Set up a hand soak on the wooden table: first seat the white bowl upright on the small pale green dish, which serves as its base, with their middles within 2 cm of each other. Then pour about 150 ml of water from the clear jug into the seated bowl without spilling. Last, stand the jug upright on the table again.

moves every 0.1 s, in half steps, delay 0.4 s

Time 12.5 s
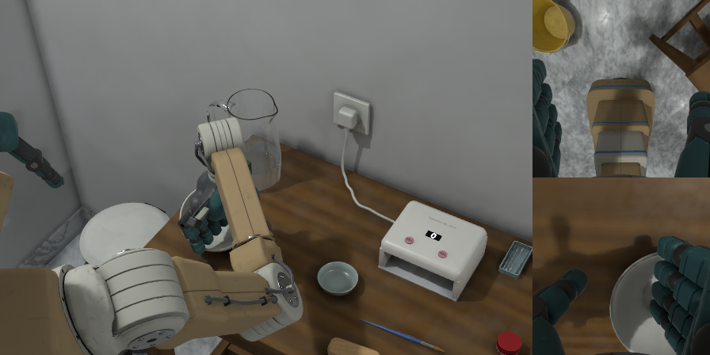C544 R472830540500600500416500554077t500446680i543549683m514549683r486549683l457549683e490778460 L367790542500600499598500522156t500597680i543407683m514407683r486407683l457407683e350751466

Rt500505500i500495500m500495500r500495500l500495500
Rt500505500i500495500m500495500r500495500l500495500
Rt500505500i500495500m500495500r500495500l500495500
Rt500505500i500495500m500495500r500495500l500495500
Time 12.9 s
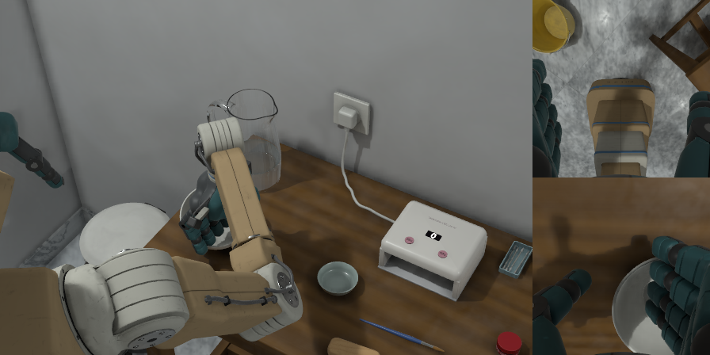C544 R472830540500600500416500554067t500451680i543543684m514543684r486543684l457543684e490778460 L367790542500600499598500522156t500597680i543407683m514407683r486407683l457407683e350751466

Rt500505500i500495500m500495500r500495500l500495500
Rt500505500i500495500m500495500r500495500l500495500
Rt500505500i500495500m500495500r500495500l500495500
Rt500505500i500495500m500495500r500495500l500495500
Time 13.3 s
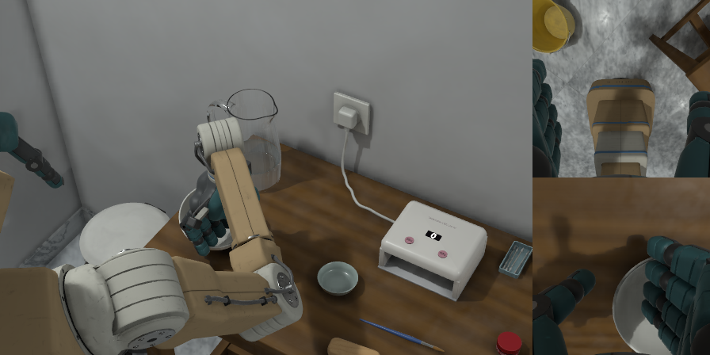C544 R472830540500600500416500554056t500456680i543538684m514538684r486538684l457538684e490778460 L367790542500600499598500522156t500597680i543407683m514407683r486407683l457407683e350752466

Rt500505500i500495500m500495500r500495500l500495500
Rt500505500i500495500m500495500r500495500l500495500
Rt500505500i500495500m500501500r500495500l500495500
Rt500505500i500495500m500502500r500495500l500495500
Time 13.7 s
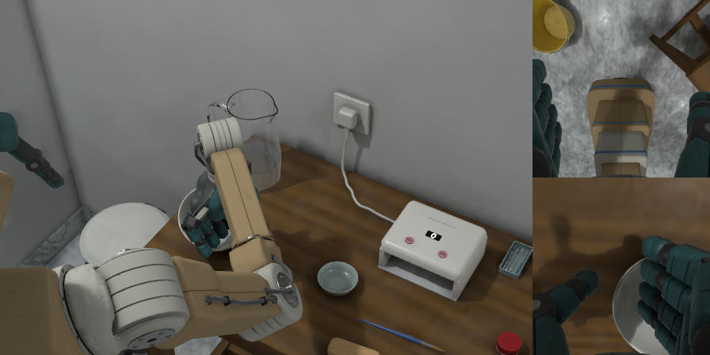C544 R472830540500600500416500554046t500461680i543533684m514533684r486533684l457533684e490778460 L367790542500600499598500522156t500597680i543407683m514407683r486407683l457407683e350752466

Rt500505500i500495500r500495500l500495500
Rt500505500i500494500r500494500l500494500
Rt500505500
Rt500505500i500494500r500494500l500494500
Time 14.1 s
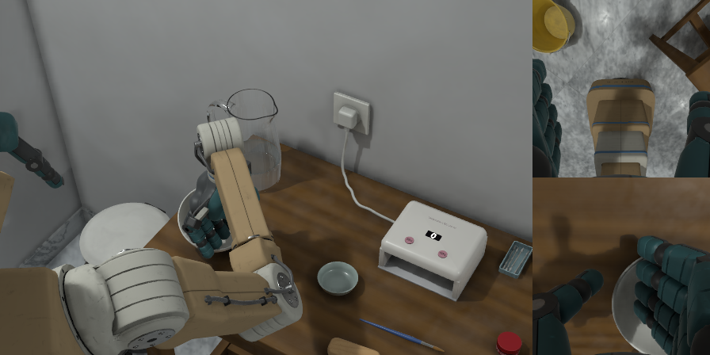C544 R472830540500600500416500554036t500466680i543528684m514528684r486528684l457528684e490778460 L367790542500600499598500522156t500597680i543407683m514407683r486407683l457407683e350752466

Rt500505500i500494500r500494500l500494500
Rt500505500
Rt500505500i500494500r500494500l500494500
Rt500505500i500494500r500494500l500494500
